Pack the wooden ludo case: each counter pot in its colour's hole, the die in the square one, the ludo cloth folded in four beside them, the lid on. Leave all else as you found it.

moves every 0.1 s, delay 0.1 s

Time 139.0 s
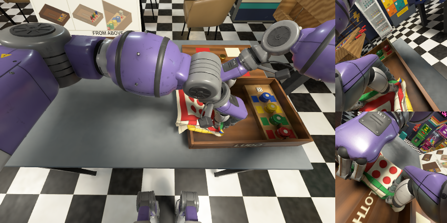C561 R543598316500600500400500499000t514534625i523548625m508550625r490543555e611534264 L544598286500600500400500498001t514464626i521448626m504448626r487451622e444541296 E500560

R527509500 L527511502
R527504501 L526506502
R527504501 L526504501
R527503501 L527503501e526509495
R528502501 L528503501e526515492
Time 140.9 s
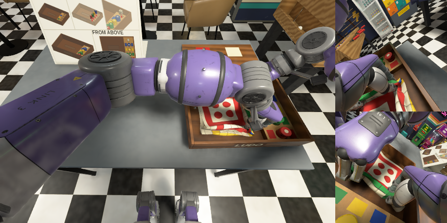C561 R568602316500600500400500499000t514535625i523548625m508551625r490543556e617534254 L569602286500600500400500498002t514463625i521447626m503447626r487449623e471551291 E500560

Rt501480500i501527501m499524501r500497507 L499500500t501519499i500479499m501484499r501484499
R500498500i500521498m499518500r500499506 L499498500t500518500i500484499m500487499r501491499
R500489500i499511498m499508500 L500490500t500508500i500493499m500491499r501494499
R500477500t500498500i500504499 L500480501t500502500i500499500m500493500r500495500
R500465501 L500468501m500498500
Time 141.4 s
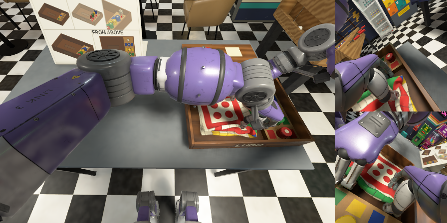C561 R568599316500600500400500499047t515516624i524578625m506577625r490540566e617533254 L569599286500600500400500498041t515481624i521425625m504425625r488427622e470550292 E500560

R499458504 L497460501m500501500
R498465516499506500500e497488508 L485461502500497500500e486471510
R497477530499512500500i500499500e492490516 L470467505500494500500e472468512
R495489542500517500500 L457477508500492500500m500501501e459476510
R494498547500519500500 L450486508499490500500e452488506
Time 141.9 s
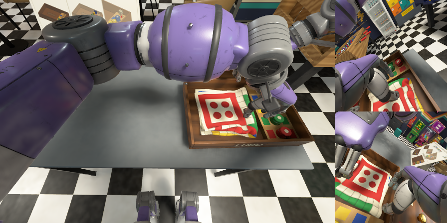C561 R568582325500600500401500510047t515515624i524578625m506578625r490540566e616528256 L560581288501600501400501492041t515481624i521426625m504425625r487425622e464538296 E500560

R495502549500519500500 L449492508499490501500
R496503550501520500500 L448492508500490501500e450501498
R495503551501520499500 L447492509500489501500e450503494
R495503549501520499500 L448493509499489501500e450500491
R495503550501520500500 L448492509499490500500e450496487
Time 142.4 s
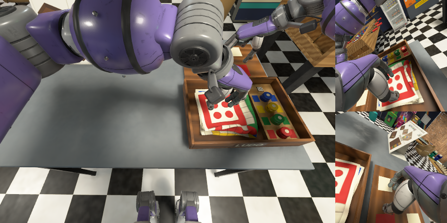C561 R565583351500600499410500544047t515515624i524578625m506578625r490540566e605528271 L533575292500600501404501474040t515481624i521426625m504426626r487425622e438536297 E500560

R495505548501520500500 L447492509500490500500
R496512540501519499500 L448492508500490501500
R497519529501518499500 L449493508499489501500
R499522517501515499500 L449492508499489501500
R500521507501511499500 L448492509500490501500e456491469
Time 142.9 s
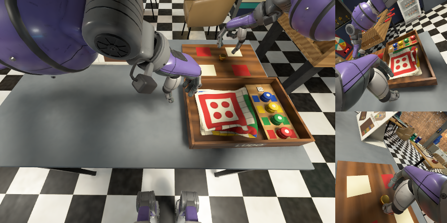C561 R563589372500600499432500573047t515515624i524578625m506578625r490540566e590532284 L503571297500600500411500454040t515481624i521426625m504426626r487425622e407533284 E500560

R500514502501506500500 L448492509500490500500e456490464
L449492508500490500500
L450492508500490501500
L454493507499491501500
L462494506499492500500
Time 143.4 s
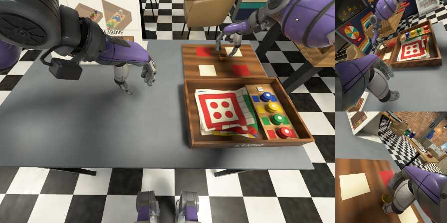C561 R563593373500600500436500577047t515515624i524578625m506578625r490540566e590533284 L477567302500600500421500439040t515481624i521426625m504426626r487425622e386530265 E500560

L472495505500494500500
L486498503
hold
hold
L500500500
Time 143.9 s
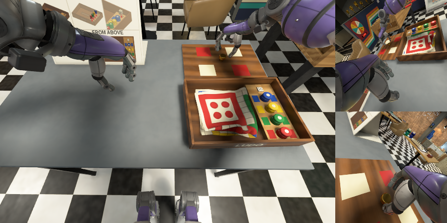C561 R563593373500600500436500577047t515515624i524578625m506578625r490540566e590533284 L469565303500600500424500435040t515481624i521426625m504426626r487425622e382529258 E500560

R500502500t500503500i500497500m500498500
R501509500t500505500i500495500m500495500
R501516500t500505500
R501519501t500504500i500495500m500495500
R501518501t500504500i500495500m500495500
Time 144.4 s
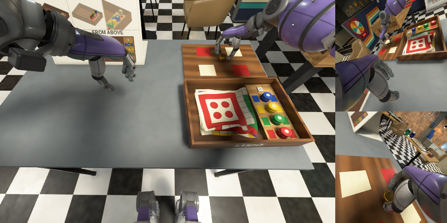C561 R564597373500600500436500577038t515520624i524573625m506573625r490540566e590535284 L469565303500600500424500435040t515481624i521426625m504426626r487425622e382529258 E500560

R501511500t500504500i500495500m500495500e497502502
Rt500504500i500495500m500495500
Rt500504500i500495500m500495500
Rt500504500i500495500m500495500
Rt500505500i499500500m500495500
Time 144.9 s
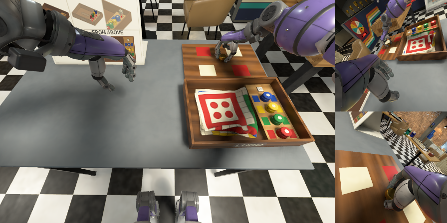C561 R564601373500600500436500577025t515525625i524566625m506566625r490540566e588537285 L469565303500600500424500435040t515481624i521426625m504426626r487425622e382529258 E500560

Rt500504499i499498499m500499499
Rt500510497i499495498m500497498r500501498
R500500500t501515495i499491497m500495497r500500497
Rt501515496i499491498m500493498r500500497
Rt501514496i499491498m500493498r500500497
Ri499490498r500500497
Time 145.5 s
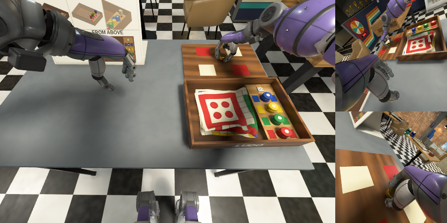C561 R564602373500600500436500577018t515530623i524564625m506562625r490540563e588537284 L469565303500600500424500435040t515481624i521426625m504426626r487425622e382529258 E500560

R500497500r500500497
R500490500t501514496r500500497
R500481500
R500473500t502514496i498491497r500501497
R500466500
